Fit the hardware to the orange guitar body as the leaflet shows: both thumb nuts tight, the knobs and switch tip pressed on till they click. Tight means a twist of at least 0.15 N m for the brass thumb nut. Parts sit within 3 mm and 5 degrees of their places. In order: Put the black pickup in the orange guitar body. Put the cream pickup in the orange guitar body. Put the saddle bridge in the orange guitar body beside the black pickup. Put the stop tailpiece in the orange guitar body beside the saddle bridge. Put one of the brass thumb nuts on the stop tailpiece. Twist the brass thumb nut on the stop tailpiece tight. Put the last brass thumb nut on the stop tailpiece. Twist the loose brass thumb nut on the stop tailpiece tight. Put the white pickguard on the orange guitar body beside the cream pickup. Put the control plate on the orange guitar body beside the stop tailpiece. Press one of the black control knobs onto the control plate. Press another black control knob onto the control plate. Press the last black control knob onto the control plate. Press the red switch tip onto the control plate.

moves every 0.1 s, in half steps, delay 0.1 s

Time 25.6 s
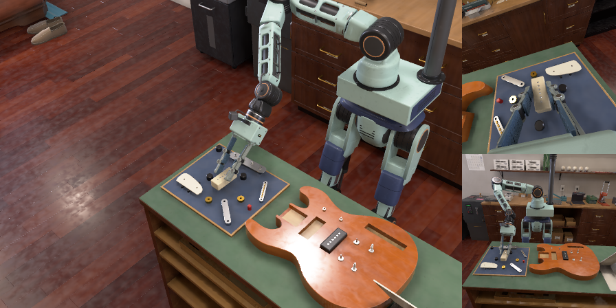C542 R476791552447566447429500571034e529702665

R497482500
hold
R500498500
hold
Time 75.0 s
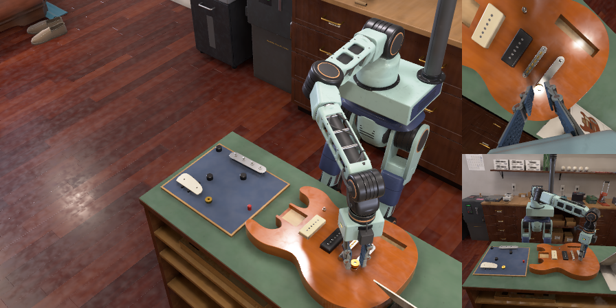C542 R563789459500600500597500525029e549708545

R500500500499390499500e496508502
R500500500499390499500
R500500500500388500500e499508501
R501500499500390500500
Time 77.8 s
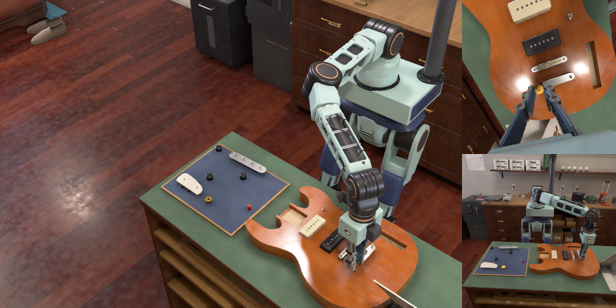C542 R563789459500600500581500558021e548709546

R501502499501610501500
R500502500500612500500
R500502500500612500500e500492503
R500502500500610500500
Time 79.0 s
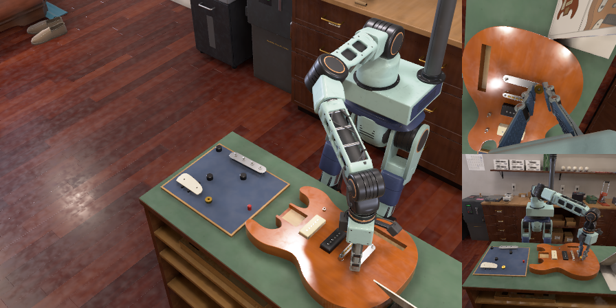C542 R563789459500600500468500405021e550702545

R500502500501606501500
R500502500501586501500
R500502500500562500500
R500502500500534500500e499500501
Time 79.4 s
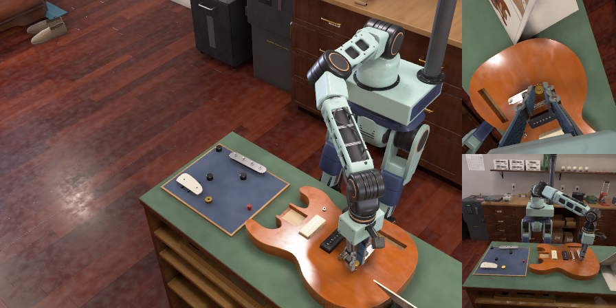C542 R563789459500600500414500449021e552700544

hold
hold
hold
R500502500500476500514
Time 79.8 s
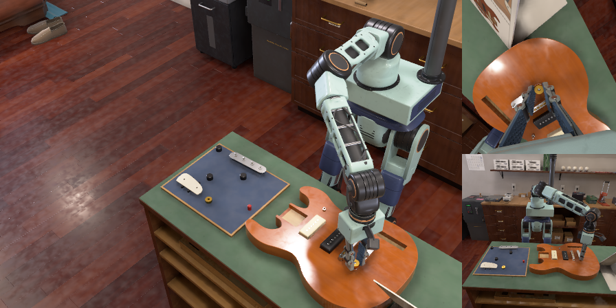C542 R563789459500600500409500458021e552700544

R500502500500450500508
R500502500500422500500e494512500
R500498500500400500500
R497498500500392500500e492514503
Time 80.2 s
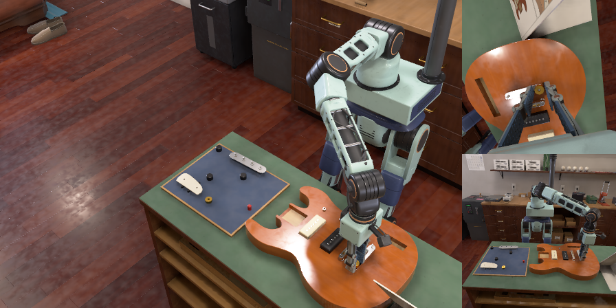C542 R563789459500600500445500417029e551701545

R500500500499390499500
R500502500499388499500
R500500500500390500500e496516499
R500498500500390500500
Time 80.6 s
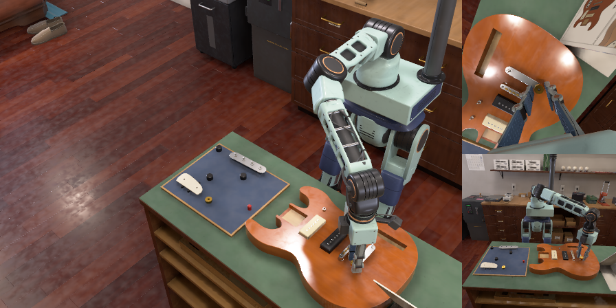C542 R563789459500600500515500401029e550703545

R500500500500390500500
R500500500500390500500e497512500
R500500500500392500500
R499500499500390500500
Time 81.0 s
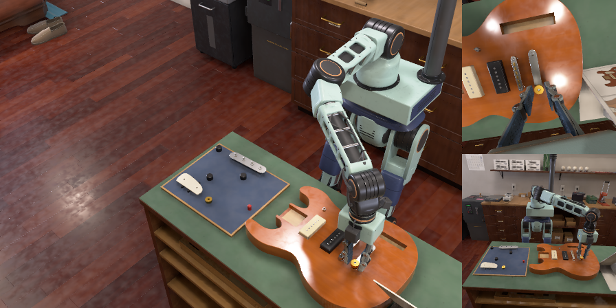C542 R563789459500600500584500445029e549706545

R500500500500388500500e497512500
R503502500500390500500
R500502500500392500500
R500500500499390499500e494510503
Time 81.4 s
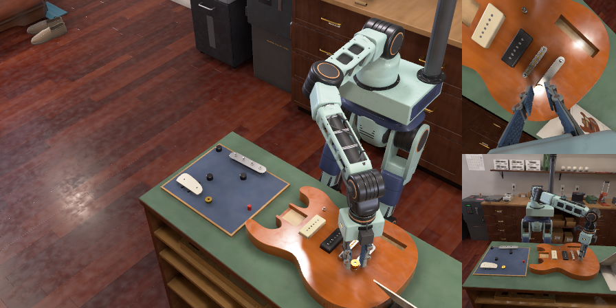C542 R563789459500600500597500525029e548708545

R500498500499390499500
R500500500500390500500e499508501
R501500499500390500500
R500502500500390500500e500512497
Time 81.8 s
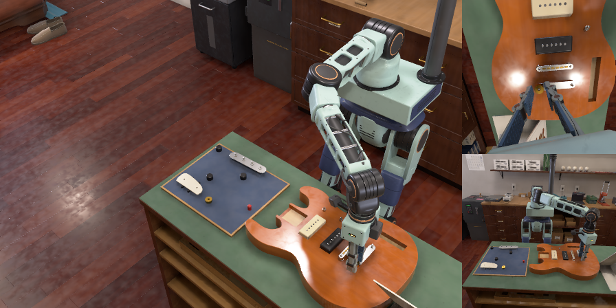C542 R563789459500600500546500589029e548710546

R499500501500390500500
R500500500499390499500
R500500500497388500500e496508499
R500500500499390501500
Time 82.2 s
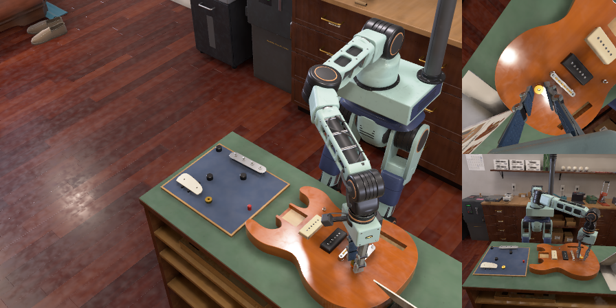C542 R563789459500600500464500593029e548711546

R500500500500392500500e500508500
R500498500500392500500
R500500500500394500500e499508501
R500500500499412499500
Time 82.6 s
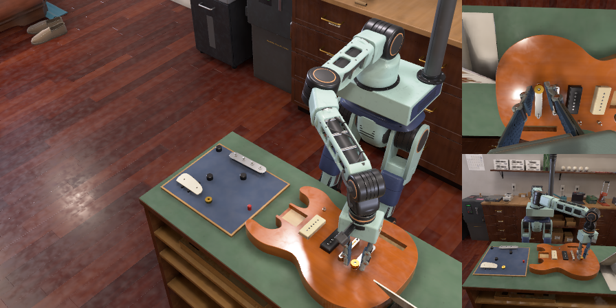C542 R563789459500600500404500528029e547713546

R500502500499440499482
R499500499500490500500
R500500500500538500500
R500500500500576500500e499498501
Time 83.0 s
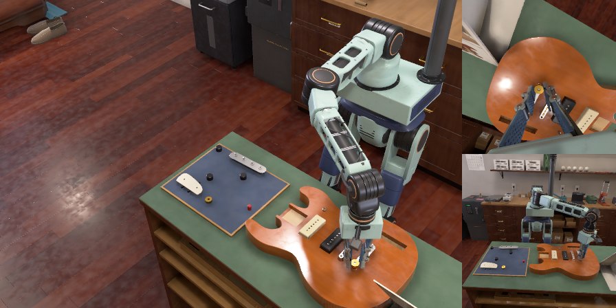C542 R563789459500600500401500510021e547713546

R500500500501600501500
R500500500501610501500e504498496
R500500500500610500500
R500500500500610500500e500496500
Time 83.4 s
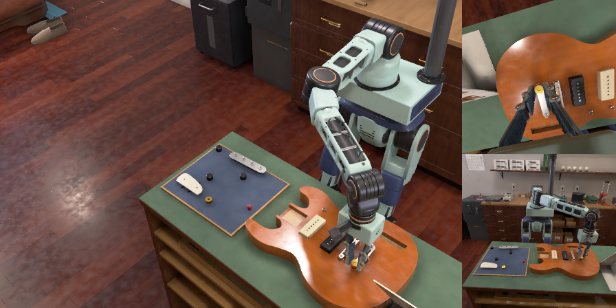C542 R563789459500600500434500575021e547712546

R500500500500610500500
R500500500500610500500e500496500
R500500500501610501500
R500500500501610501500
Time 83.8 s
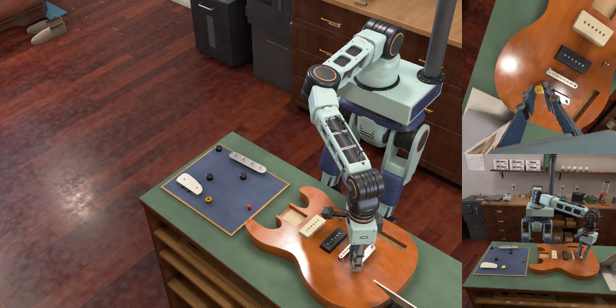C542 R563789459500600500511500599021e547711546

R500500500500610500500e503496494
R500500500500610500500
R500500500500610500500
R500500500500610500500e501496499
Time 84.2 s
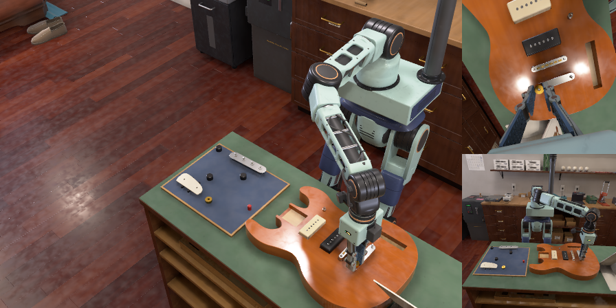C542 R563789459500600500581500558021e548709546

R500500500500610500500
R500500500501610499500
R500500500501610499500e503494500
R500500500500610500500
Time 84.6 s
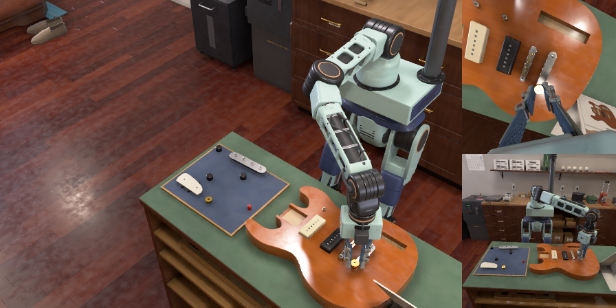C542 R563789459500600500598500478021e549707545

R500500500500610500500
R500500500501610501500e506492497
R500500500501610501500
R500500500500610500500e503490500
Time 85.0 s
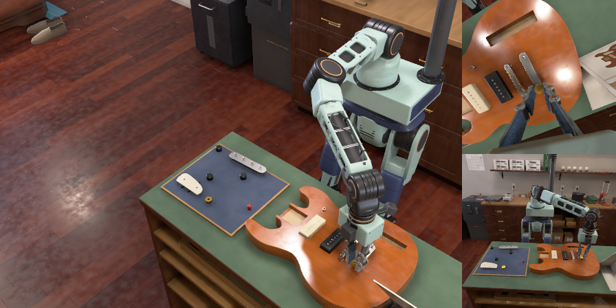C542 R563789459500600500540500408021e550705545

R500500500500610500500
R500500500500610500500e504490498
R500500500501610501500
R500502500501610501500e507490498
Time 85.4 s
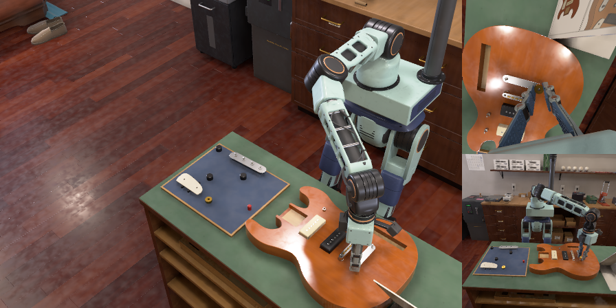C542 R563789459500600500469500405021e550703545

R500502500501606501500
R500500500500586500500
R500500500500560500500
R500500500500512500500e497504500
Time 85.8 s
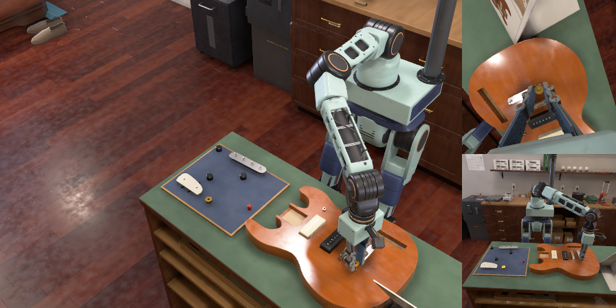C542 R563789459500600500414500448021e552700545

R500500500500464500515
R500500500500424500508
R500500500500400500500e494514500
R500500500500394500500
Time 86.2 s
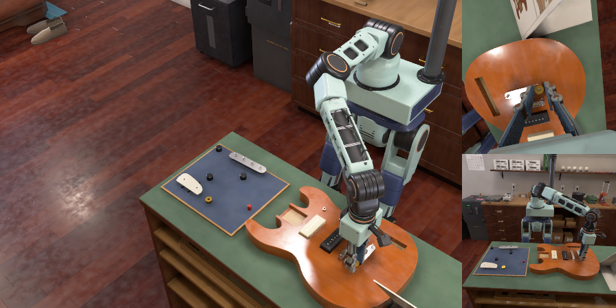C542 R563789459500600500438500422029e552701545

R500502500499394499500
R500500500499392499500e493514499
R500500500500390500500
R499500499500392500500e497512500
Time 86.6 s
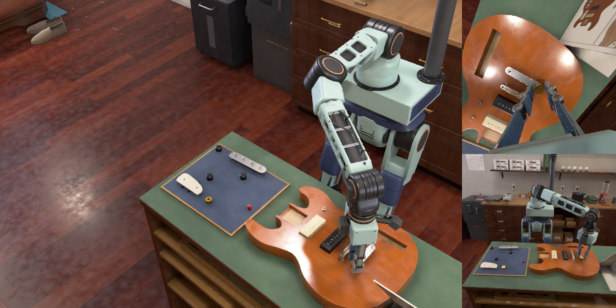C542 R563789459500600500515500401029e550704545

R500500500500392500500
R500500500500390500500e494514503
R500500500500390500500
R500502500500392500500
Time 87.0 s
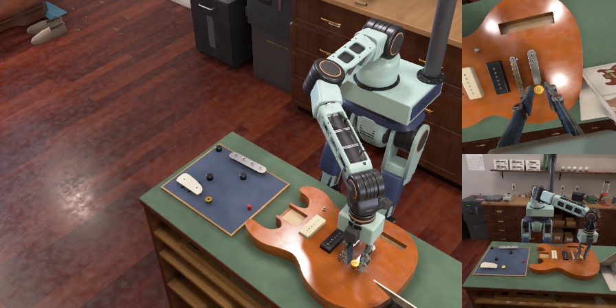C542 R563789459500600500583500444029e549706545

R500500500500392500500e497510500
R500500500500392500500
R500500500500392500500e497512500
R500500500500390500500
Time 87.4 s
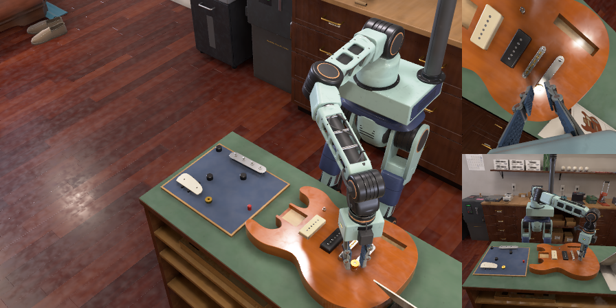C542 R563789459500600500597500523029e548708545

R500500500500392500500
R500500500499392499500e496508502
R501500499499400499500
R500500500500436500500
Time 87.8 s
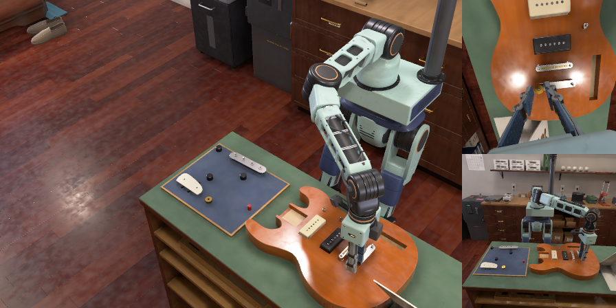C542 R563789459500600500542500591029e548710546

hold
hold
R500500500500500500500
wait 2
R500500500500454500500e497508503
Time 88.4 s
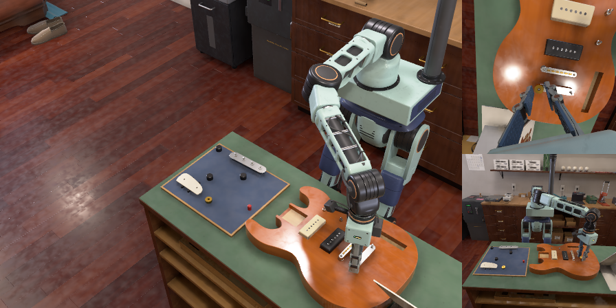C542 R563789459500600500532500595029e548710546

R500500500500408500500
R500502500500392500500
R500502500500392500500e499510501
R500500500499390499500
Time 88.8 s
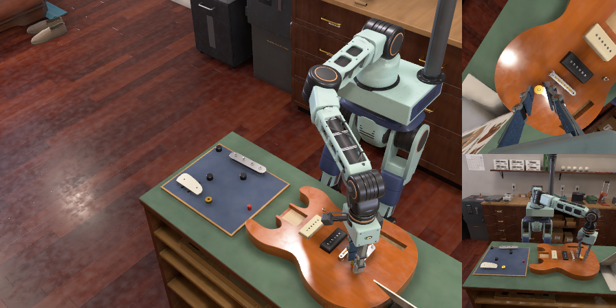C542 R563789459500600500468500595029e548711545

R500500500499396499500
R500498500500414500500e500506500
R500500500500440500500
R499502499500468500500
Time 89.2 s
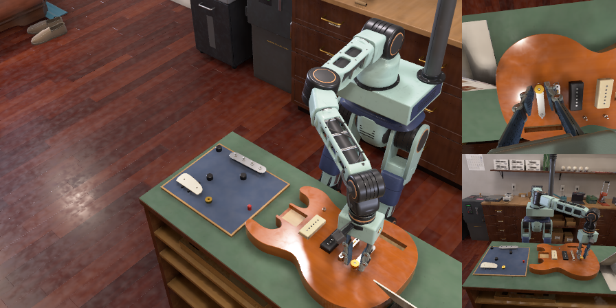C542 R563789459500600500415500552029e547713546

hold
R501500501500498500500
hold
R500500500500504500482
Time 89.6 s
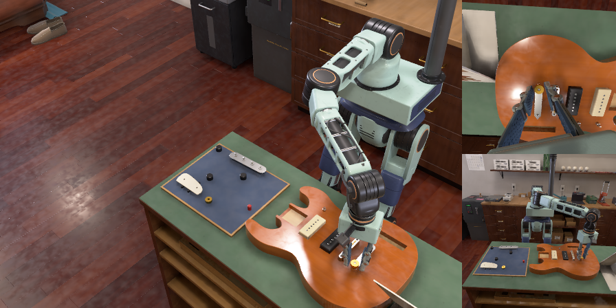C542 R563789459500600500410500543029e547713546

R499500499500522500500
R500500500500546500500
R500500500500572500500e499498501
R500500500500592500500
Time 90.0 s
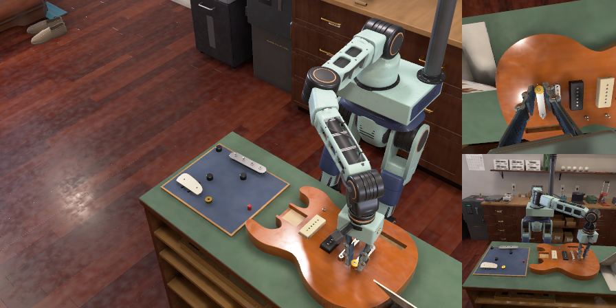C542 R563789459500600500423500564021e547712546

R500500500501602501500e501498501
R500500500501604501500
R500500500501604501500
R500500500500604500500e500494500
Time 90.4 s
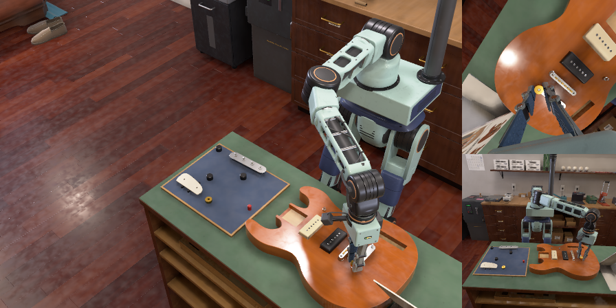C542 R563789459500600500489500599021e547712546

R500500500500604500500
R500500500500602500500e500496500
R500500500501604501500
R500498500501604501500e504494498
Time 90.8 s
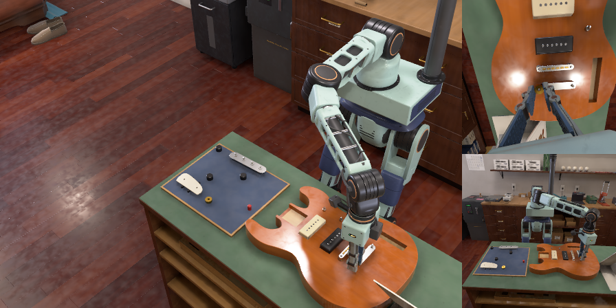C542 R563789459500600500562500578021e548710546

R500498500500604500500
R500498500500604500500
R500498500500602500500e501492501
R500498500500602500500
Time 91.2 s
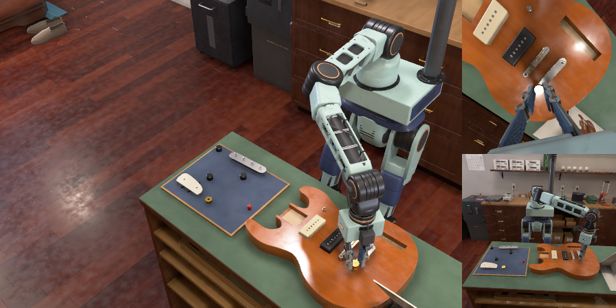C542 R563789459500600500599500511021e548708545

R500498500500604500500e501492501
R500498500500604500500
R500498500500604500500e503494497
R500498500500598500500
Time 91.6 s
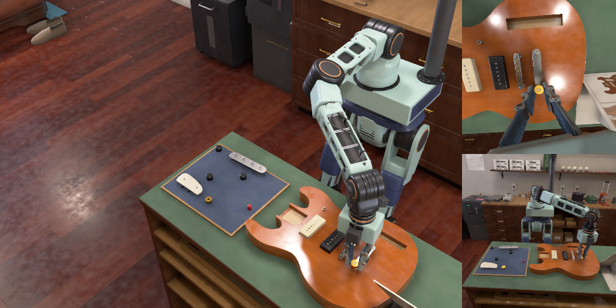C542 R563789459500600500578500438021e549706545

R500500500500472500500
hold
R500500500500470500500
hold
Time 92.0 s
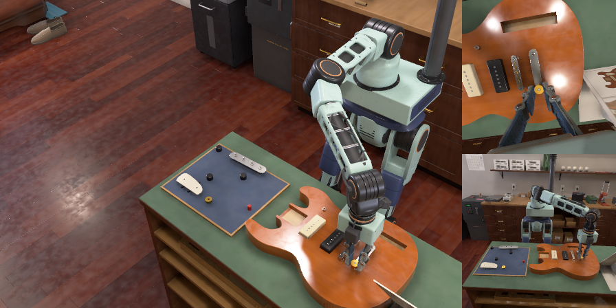C542 R563789459500600500580500440021e549706545

hold
R500500500500520500500
R500500500500540500500
R500500500500550500500e501498499
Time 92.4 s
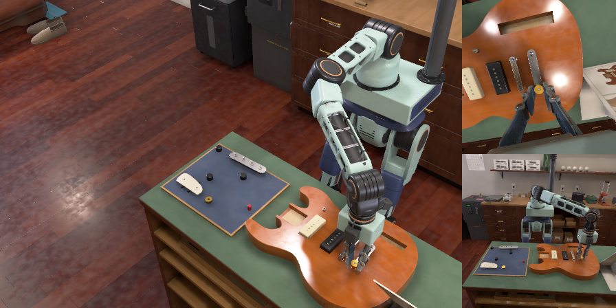C542 R563789459500600500573500432021e549706545

R500500500500556500500
R500500500500558500500
R500500500500558500500
R500500500500558500500e500498500
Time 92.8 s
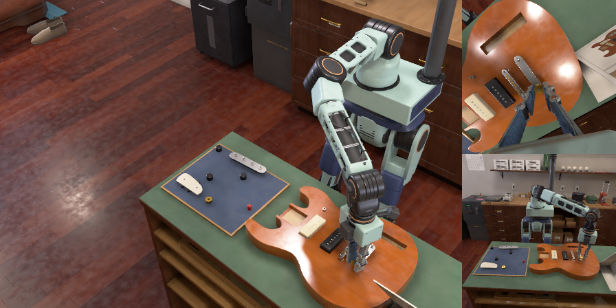C542 R563789459500600500540500408021e550704545

R500500500500558500500
R500500500500558500500
R500500500500558500500
R500500500500556500500e501498499
